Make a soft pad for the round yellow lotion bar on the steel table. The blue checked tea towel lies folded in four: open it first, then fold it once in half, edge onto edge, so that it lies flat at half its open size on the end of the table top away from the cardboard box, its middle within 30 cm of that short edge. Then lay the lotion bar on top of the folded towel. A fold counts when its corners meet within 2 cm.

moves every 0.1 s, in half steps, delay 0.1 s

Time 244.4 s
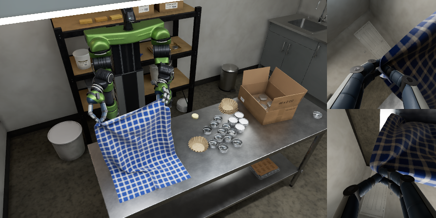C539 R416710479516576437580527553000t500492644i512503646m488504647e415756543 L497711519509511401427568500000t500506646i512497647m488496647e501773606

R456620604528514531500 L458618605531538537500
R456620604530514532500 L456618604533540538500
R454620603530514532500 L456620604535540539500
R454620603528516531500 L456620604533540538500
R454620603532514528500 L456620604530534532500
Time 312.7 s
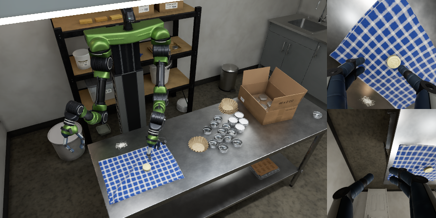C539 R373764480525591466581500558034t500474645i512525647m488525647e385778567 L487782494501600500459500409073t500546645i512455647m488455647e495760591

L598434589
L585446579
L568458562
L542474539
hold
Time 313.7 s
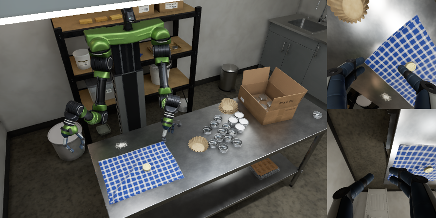C539 R373764480525591466581500558034t500474645i512525647m488525647e385778566 L506770511501600501459501409073t500546645i512455647m488455647e503764596

hold
hold
hold
hold
hold
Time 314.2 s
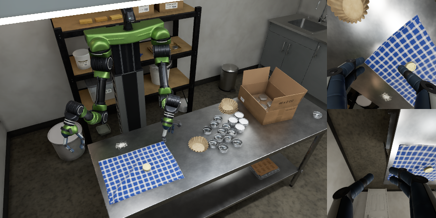C539 R373764480525591466581500558034t500474645i512525647m488525647e385778567 L506770511501600501459501409073t500546645i512455647m488455647e503764596

done
